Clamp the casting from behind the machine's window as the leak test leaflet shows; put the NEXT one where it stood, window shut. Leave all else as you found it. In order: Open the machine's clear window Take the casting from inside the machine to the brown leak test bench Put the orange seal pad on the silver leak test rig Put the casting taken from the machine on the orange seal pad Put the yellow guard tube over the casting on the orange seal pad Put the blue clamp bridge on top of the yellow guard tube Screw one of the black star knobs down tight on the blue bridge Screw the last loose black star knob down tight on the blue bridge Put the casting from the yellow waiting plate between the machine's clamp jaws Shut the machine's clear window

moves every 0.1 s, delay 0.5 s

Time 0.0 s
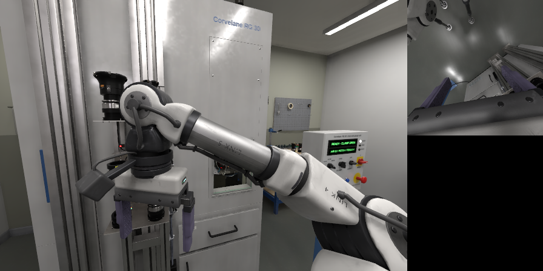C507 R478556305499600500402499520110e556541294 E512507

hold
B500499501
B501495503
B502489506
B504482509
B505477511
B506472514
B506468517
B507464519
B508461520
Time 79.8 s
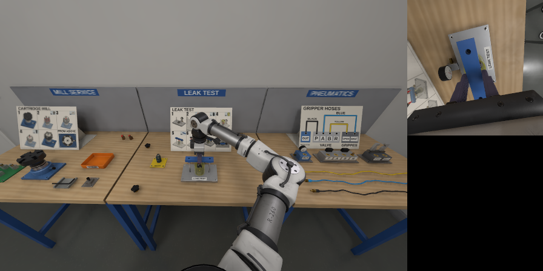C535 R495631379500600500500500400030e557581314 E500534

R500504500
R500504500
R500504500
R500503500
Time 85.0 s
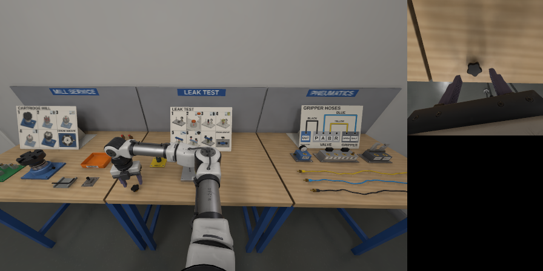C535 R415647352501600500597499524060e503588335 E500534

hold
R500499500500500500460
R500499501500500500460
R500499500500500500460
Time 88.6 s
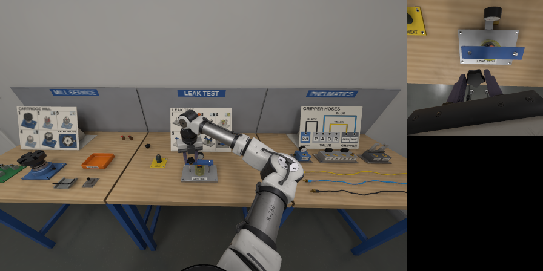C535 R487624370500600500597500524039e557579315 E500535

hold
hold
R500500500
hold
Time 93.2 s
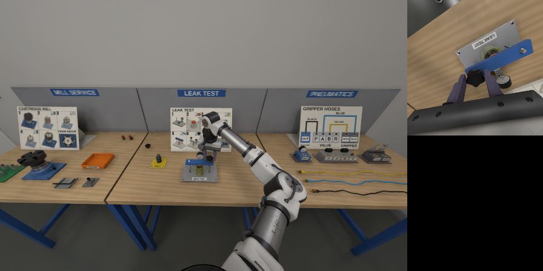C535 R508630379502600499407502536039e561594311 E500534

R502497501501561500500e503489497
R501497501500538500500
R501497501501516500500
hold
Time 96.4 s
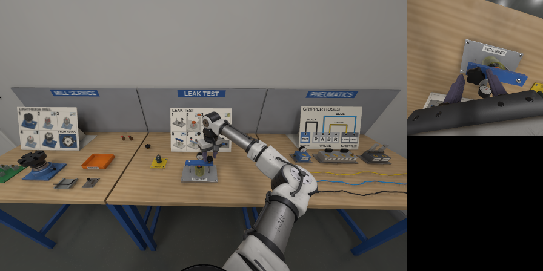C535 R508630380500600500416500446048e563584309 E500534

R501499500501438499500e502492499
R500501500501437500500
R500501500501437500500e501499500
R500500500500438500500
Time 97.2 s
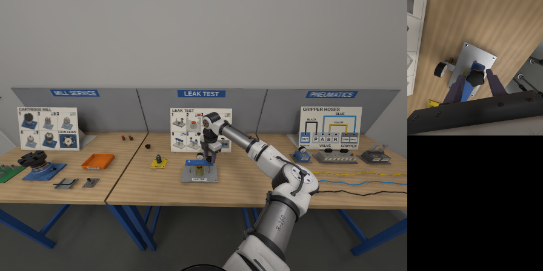C535 R508631380500600500570500428048e563584309 E500534

hold
R501500500500501500500
R501500500500520500500
R501500500499544500500e500500501
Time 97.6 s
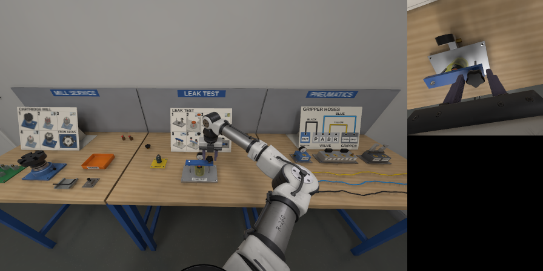C535 R509631380501600500600499507048e563583309 E500534

R501500500499559500500
R500500500499562500500e501499500
R500500500499563501500
R500500500499563501500e500499501
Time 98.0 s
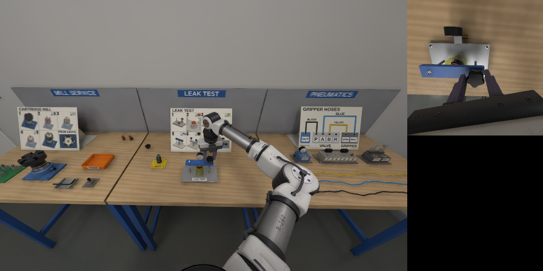C535 R508631380500600500597500524038e563583309 E500534

R500500500499563501500
R499500500499562501500e500499501
R499500501499562501500
R499500501499563501500e500499501
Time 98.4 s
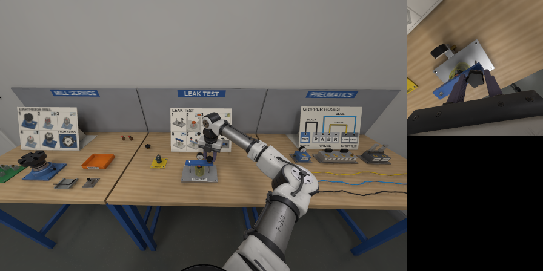C535 R509631380501600500589499454038e563583309 E500534

R499500502499563501500
R499500502499563502500e500499501
R499500502500563502500
R499500503500563502500e500499501
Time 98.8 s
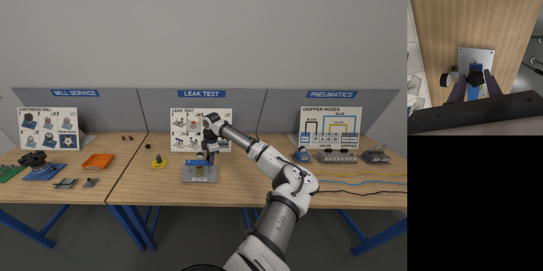C535 R509631380501600500521500402038e563583309 E500534

R499500503500563502500
R500500503500563502500e500500501
R500500503500563502500
R500500503500562502500e501500500
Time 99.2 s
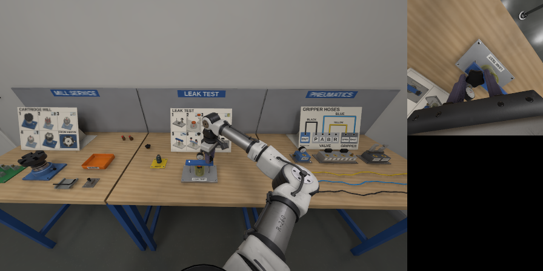C535 R509631379501600500437501422038e563583309 E500534

R501500504500563502500
R501500503501563502500e502500499
R501500503501563501500
R502500503501563501500e502499499
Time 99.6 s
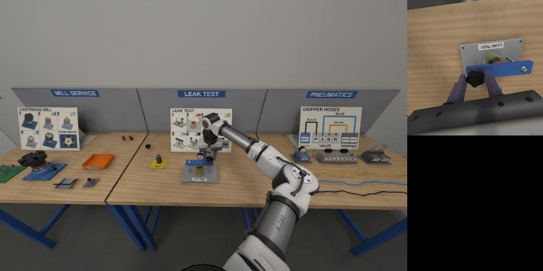C535 R509631379502600499400502499038e563583309 E500534

R502500503501563500500
R502500502501561500514e502499499
R502500502501543500509
R502500501501520500500
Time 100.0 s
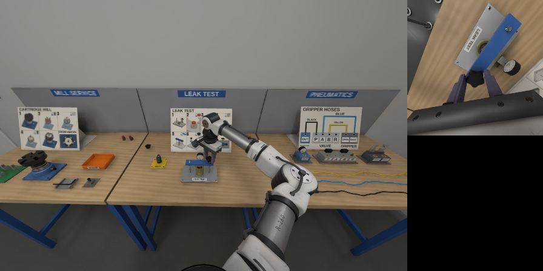C535 R508631379501600499436502577038e563583309 E500534

R502500501
R500500500500498500500
R500500500500480500500
R500500500500457500500e501499500
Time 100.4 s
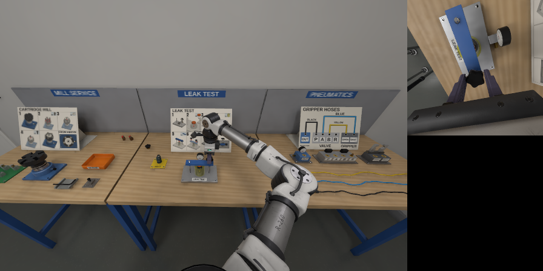C535 R508631379500600499518501598038e563583309 E500534

R500500500501441500500
R500500500501437500500
R500500500501437499500e501499500
R500500500501438499500
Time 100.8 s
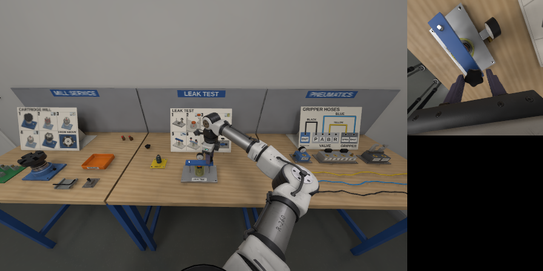C535 R509631380500600500534500594047e563583309 E500534

R500500500501438499500e500497501
R500500500500437500500
R500500500500437500500e500499501
R500500500500437500500
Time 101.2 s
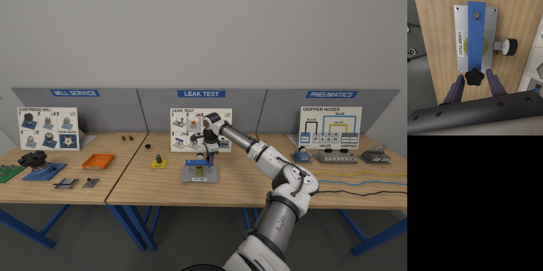C535 R509631380500600500464500593047e563584309 E500534

R500500500501438499500e500498501
R500500500501438499500
R500500500501438499500e501499500
R500500500500437500500
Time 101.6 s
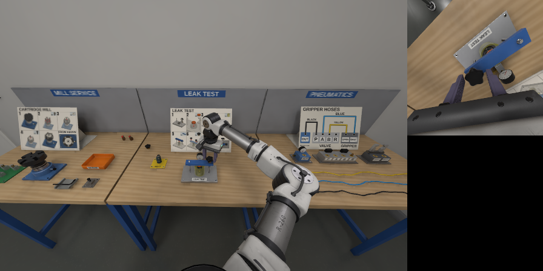C535 R509631380500600500405500531047e563583309 E500534

R500500500500437500500e501499500
R500500500501437500500
R500500500501438499500e501498500
R500500500501438499500
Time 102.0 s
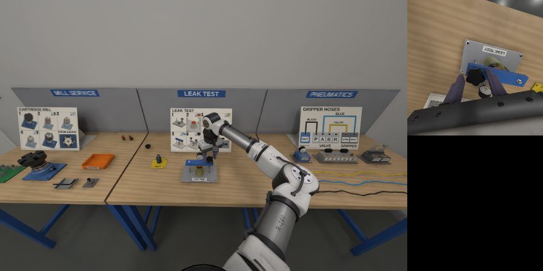C535 R509631380500600500416500446047e563583309 E500534

R500500500501437499500e500499501
R500500500501437500500
R500500500500437500500e501499500
R500500500500438500500
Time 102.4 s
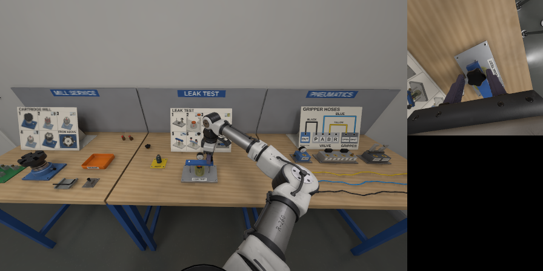C535 R509631380500600500489500401047e563583309 E500534

R500500500501438499500e500498501
R500500500501439500483
R500500500501457500500
R500500500500481500500
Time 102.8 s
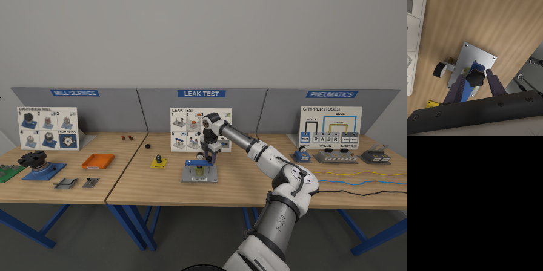C535 R509631380500600500570500428047e563583309 E500534

hold
hold
hold
hold
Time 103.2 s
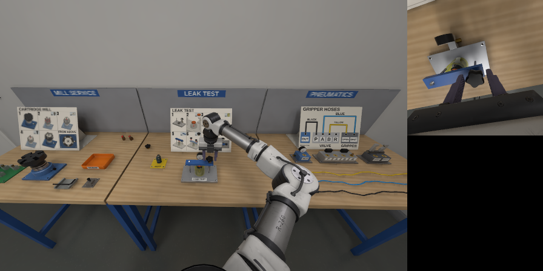C535 R509631380500600500600500508047e563583309 E500534

hold
R501500501500525500500e501497500
R501500501500549500500
R501500501500562500500e501498500
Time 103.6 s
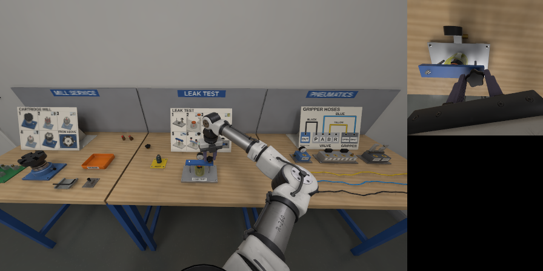C535 R508631380500600499597500524039e563584309 E500534

R501500500499563500500
R501500500499563501500e501499500
R500500501499563501500
R500500501500563501500e500499501
R500500501500563501500
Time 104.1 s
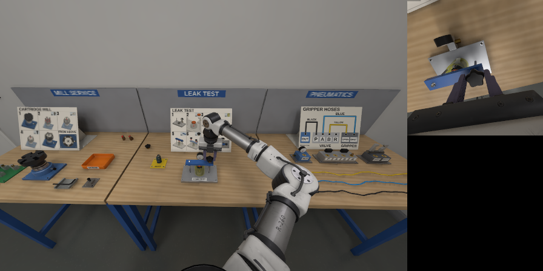C535 R509631380500600500598500482039e563583309 E500534

R500500501499563501500e500499501
R500500501499563501500
R500500502499563501500e500499501
R500500502499563501500
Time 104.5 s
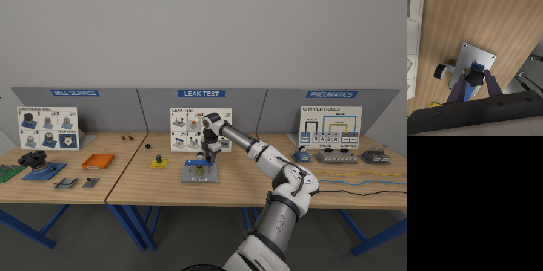C535 R509631380500600500548500412039e563583309 E500534

R500500502499563501500e500499501
R500500502499563501500
R500500503499563502500e500499501
R500500503499563502500
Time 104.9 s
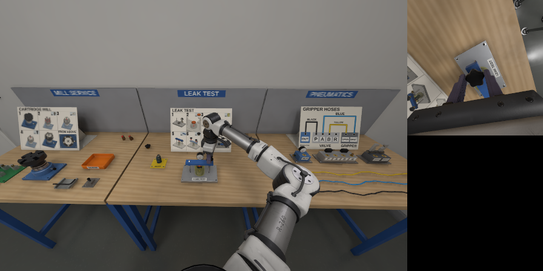C535 R509631379501600500462500407039e564583309 E500534

R500500503500564502500e500501501
R501500503501564502500e501500499
R501500503501563502500
R501500503501563501500e502501500
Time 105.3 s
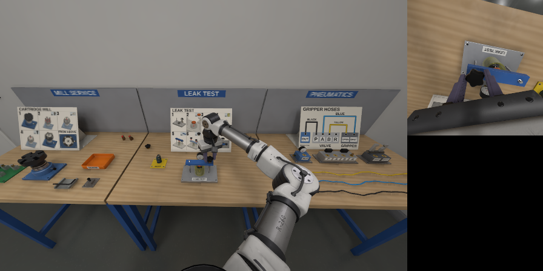C535 R509631379502600500405502470039e564583309 E500534

R501500503501563501500
R502500503501563501500e502501499
R502500502501563501500e502500499
R502500502501560501514
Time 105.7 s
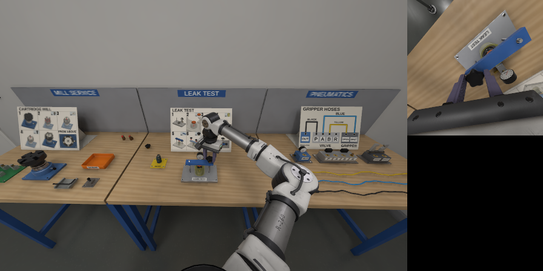C535 R508631379501600499417502555039e563583309 E500534

R502500502501539500509e502499499
R502500502501516500500
hold
hold
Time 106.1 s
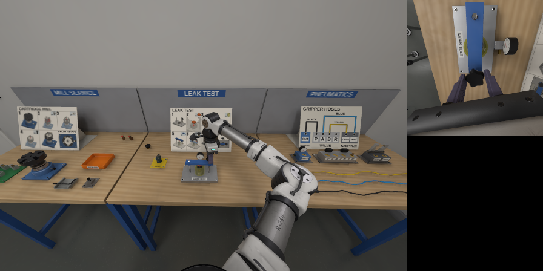C535 R508631379501600499490501599039e563583309 E500534

hold
R500500499500496500500
R500500499500476500500
R500500500500453500500e500500501
